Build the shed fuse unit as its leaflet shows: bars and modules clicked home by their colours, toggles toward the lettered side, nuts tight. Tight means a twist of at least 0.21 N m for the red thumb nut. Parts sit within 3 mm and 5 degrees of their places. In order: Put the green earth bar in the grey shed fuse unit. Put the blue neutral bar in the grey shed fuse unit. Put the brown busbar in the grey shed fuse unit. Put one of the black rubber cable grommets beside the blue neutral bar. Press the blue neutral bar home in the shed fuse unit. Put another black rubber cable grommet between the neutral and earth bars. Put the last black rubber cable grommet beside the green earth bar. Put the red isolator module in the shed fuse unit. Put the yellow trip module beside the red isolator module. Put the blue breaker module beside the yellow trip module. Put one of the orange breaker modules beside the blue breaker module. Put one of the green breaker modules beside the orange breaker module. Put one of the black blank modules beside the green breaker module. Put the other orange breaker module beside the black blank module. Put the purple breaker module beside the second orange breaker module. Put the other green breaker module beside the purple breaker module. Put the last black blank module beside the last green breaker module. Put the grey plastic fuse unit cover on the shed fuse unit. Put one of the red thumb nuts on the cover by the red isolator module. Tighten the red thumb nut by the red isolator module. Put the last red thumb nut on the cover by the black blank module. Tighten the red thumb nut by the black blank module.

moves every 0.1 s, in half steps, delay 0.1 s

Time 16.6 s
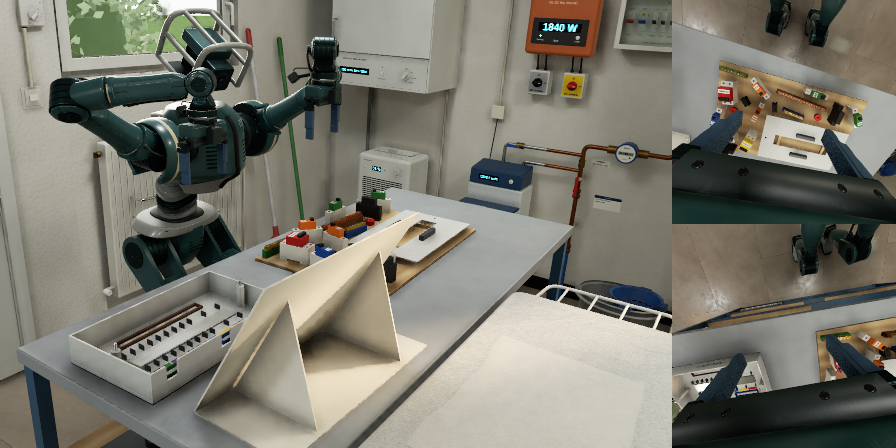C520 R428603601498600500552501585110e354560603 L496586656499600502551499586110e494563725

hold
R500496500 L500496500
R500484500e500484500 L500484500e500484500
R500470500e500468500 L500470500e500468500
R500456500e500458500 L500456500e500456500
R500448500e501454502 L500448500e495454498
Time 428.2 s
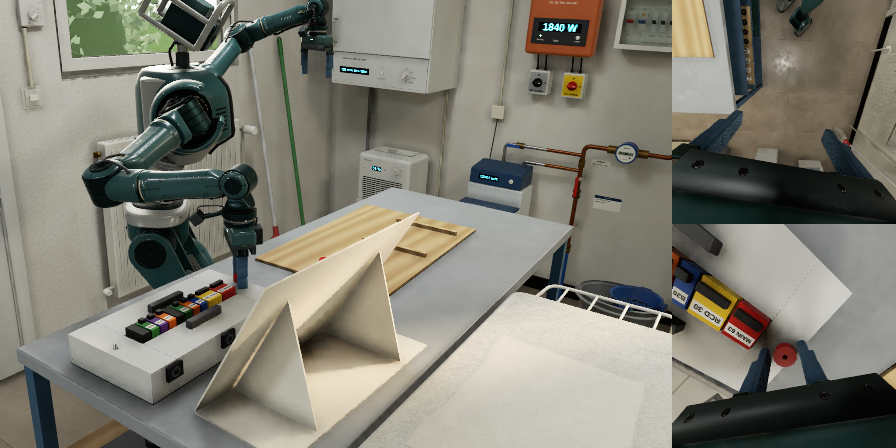C520 R458642545499600498456501590038e385596566 L486563794498600499430499572110e418535811

R501500502500388500500e496482495
R500498500500388500500e499482496
R500498500500388500500e499484496
R500500500500388500500e499484496
R500502500500388500500e499486496
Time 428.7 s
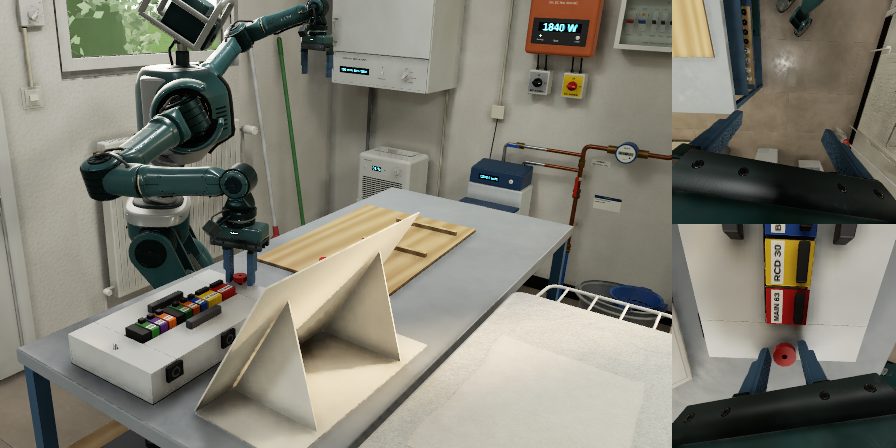C520 R458642547501600498401501511038e384592565 L486563794498600499430499571110e418536811

R500500500500388500500e499486498
R500500500500388500500e499488498
R500500500500388500500e499488498
R500500500500386500500e499488498
R500500500500386500500e499488498
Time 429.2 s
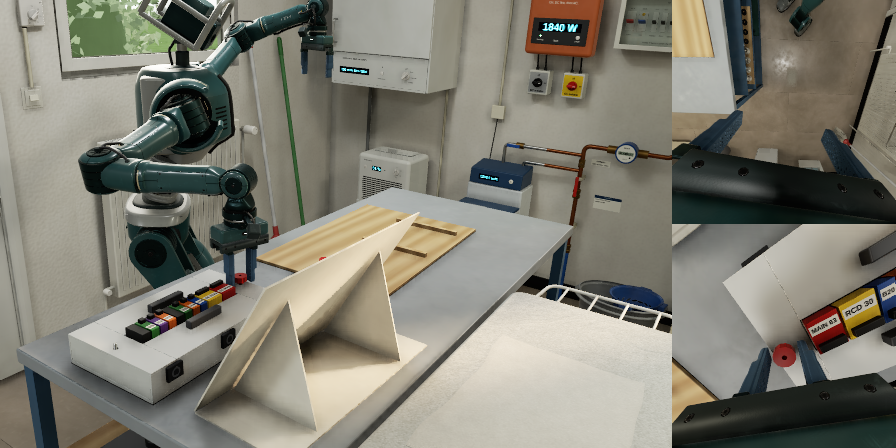C520 R457642548501600500438501422038e384588565 L486563794498600499430499571110e418535811

R500500500500390500500e499490498
R500500500500390500500e499490498
R500500500500386500500e501488497
R500500500501388502500e501490497
R499500498501388502500e501490497
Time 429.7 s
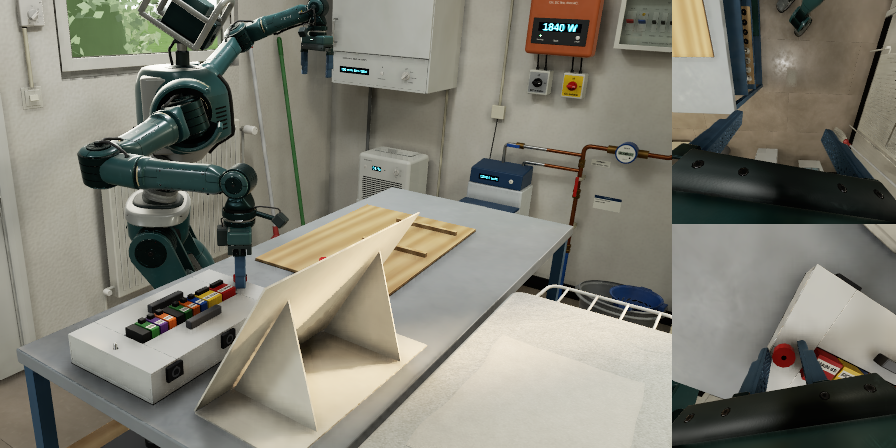C520 R455642548501600501533501406038e384585564 L486563794498600499430499571110e418535811

R499500498500388500500e499490498
R500500500500388500500e497490499
R501500502502388499500e500494500
R500500500501388502500e500494500
R498500501500388500500e497490499
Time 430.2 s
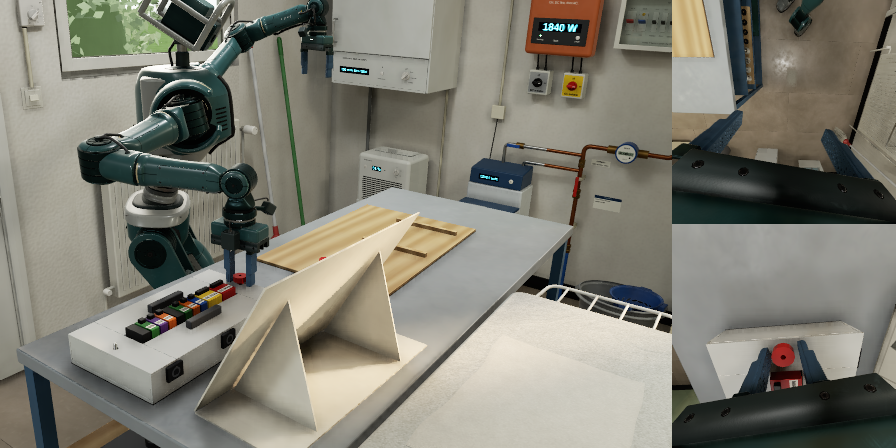C520 R455642546499600501597501477038e384583564 L486563794498600499430499572110e418535811

R498500501500388500500e499490498
R500500500500400500500e502494499
R502500499500422500500e502494499
R500502500500450500500e502496499
R500500500501478502500
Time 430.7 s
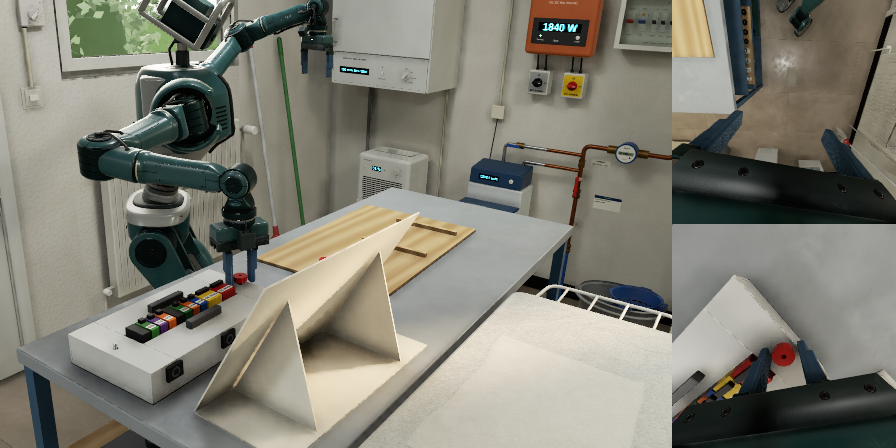C520 R456643545498600500581501558038e383581564 L486563794498600499430499572110e418535811

R500498500
R500500500500500500500
hold
hold
hold
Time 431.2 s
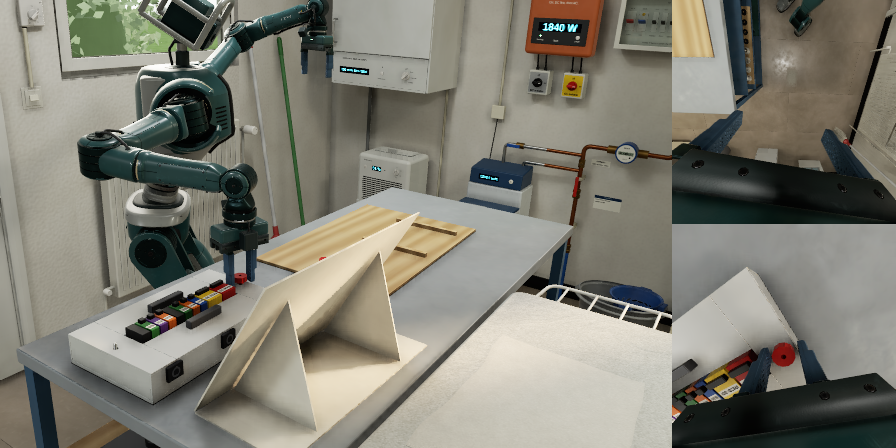C520 R456642545498600500578501562038e384581563 L486563794498600499430499571110e418535811

hold
R500500500500500500495
hold
R500500500500500500495
R500500500500500500495
hold
R500500500500500500495
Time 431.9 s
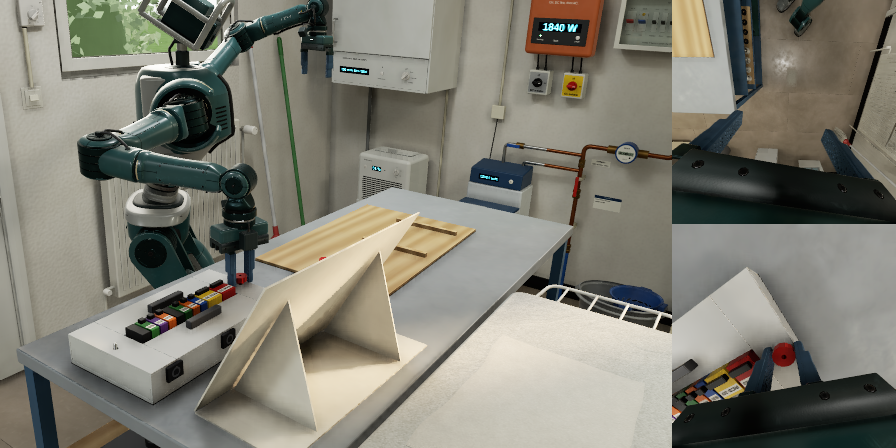C520 R456642545498600500578502562028e384581563 L486563794498600499430499571110e418535811

hold
R500500500500500500495
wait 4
R500500500500520500500
R500500500500542500500
R500502500500568500500e500508500
R500502500500586500500e500510500
R500502500500594500500e499512503
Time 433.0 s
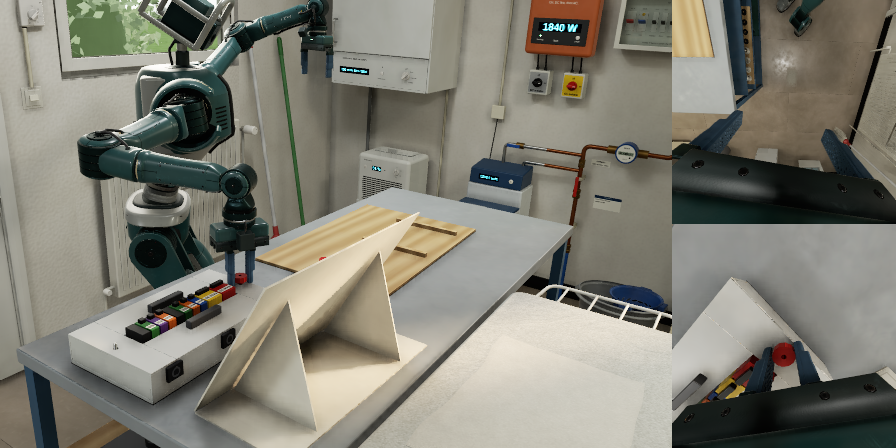C520 R455642546498600501595502532028e384582563 L486563794498600499430499571110e418536811

R500502500500596500500e499508503
R500500500500596500500e500506500
R500500500500598500500e500508500
R503500501500596500500e498508501
R503500501500594500500e501506502
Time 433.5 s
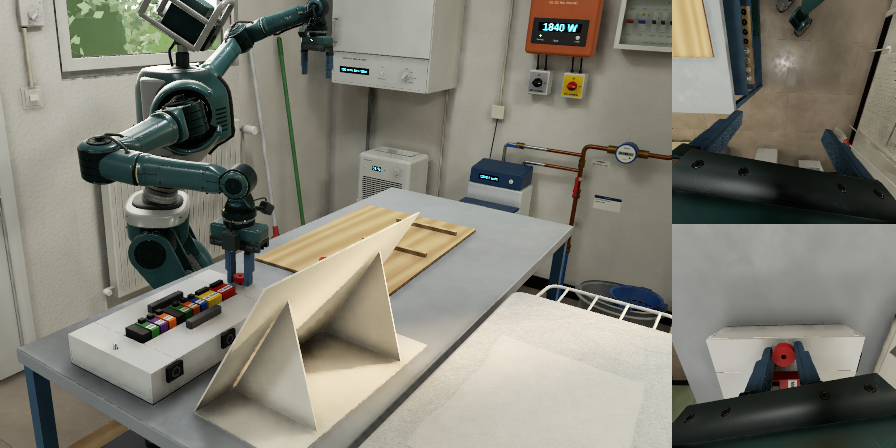C520 R455642547499600502585502447028e383584564 L486563794498600499430499572110e418536811

R502500499498576501500e501506502
R502500499498556501500e500504500
R502500499500532500500
hold
hold
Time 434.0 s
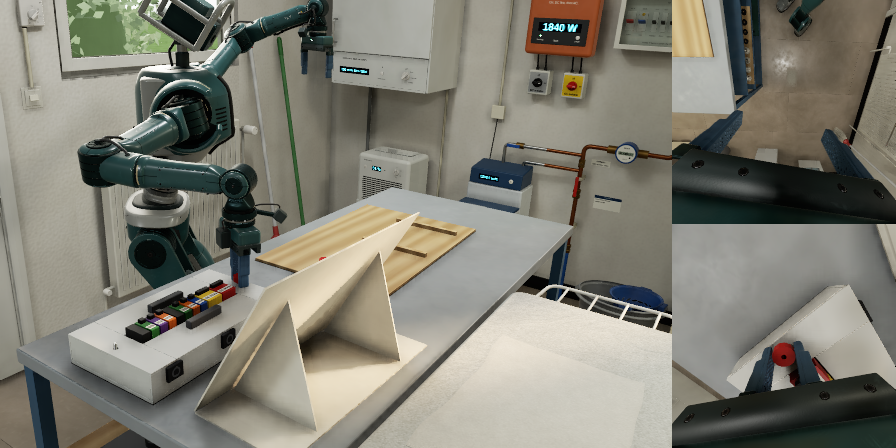C520 R455642548500600502547502412028e384585564 L486563794498600499430499572110e418536811

hold
R502500499499518498500
R502500499499540498500
R502500499500566500500e501506502
R502500499498586501500e501512502
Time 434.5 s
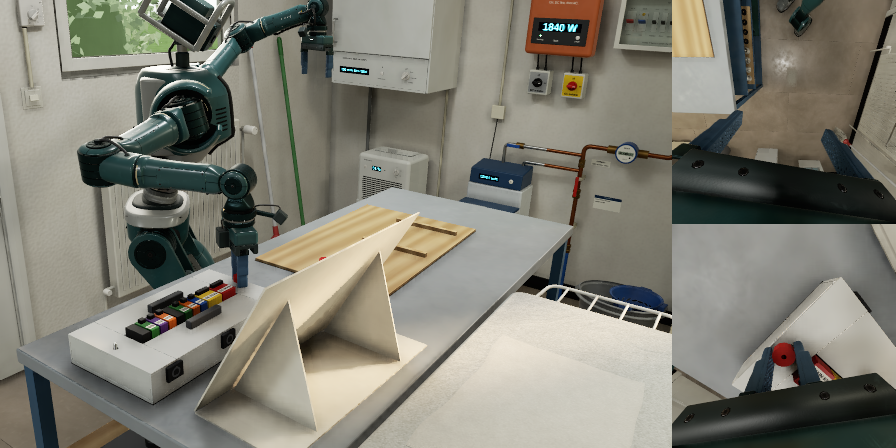C520 R455643548500600502530501405028e384586564 L486563794498600499430499572110e418536811

R502500499497594499500e501512502
R502500499497598499500e501510502
R502500499500596500500e501508502
R502500499500598500500e501510502
R502500499498598501500e501512502
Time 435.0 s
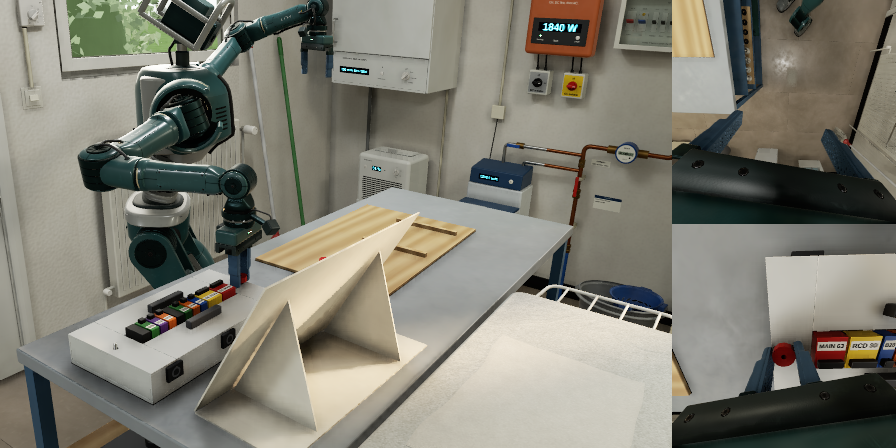C520 R456643548501600501448501415028e384588565 L486563794498600499430499572110e418535811

R502500499498592501500e501510502
R502500499498576501500e501508502
R501500497498558501500e501506502
R501500497500532500500
hold
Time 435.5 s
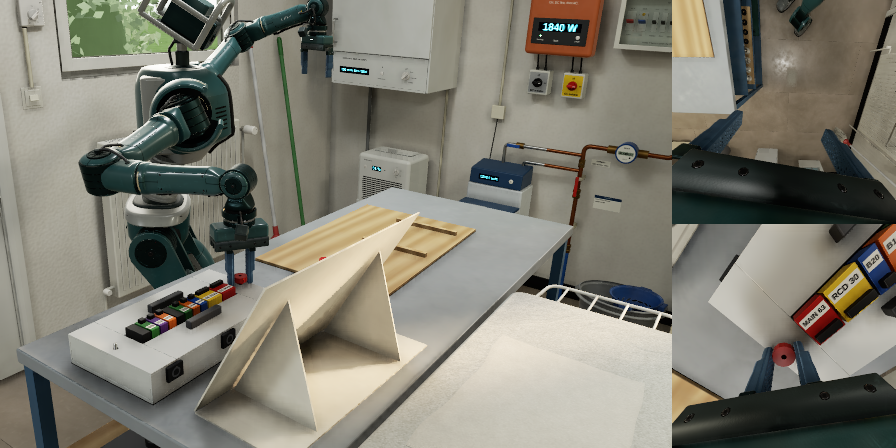C520 R457643548501600499406501466028e384590565 L486563794498600499430499572110e418535811

hold
hold
R502500499498518501500
R502500499498542501500
R502500499498566501500e501510502
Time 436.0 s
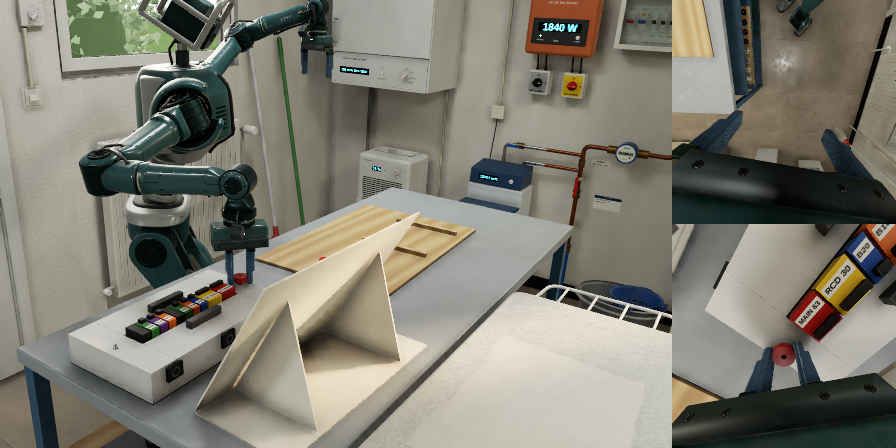C520 R458643548501600499403501477028e384590565 L486563794498600499430499571110e418535811

R501500497500584500500e501516502
R502500499500594500500e501516502
R502500499498598501500e501512502
R502500499498596501500e501512504
R502500499500598500500e501514504
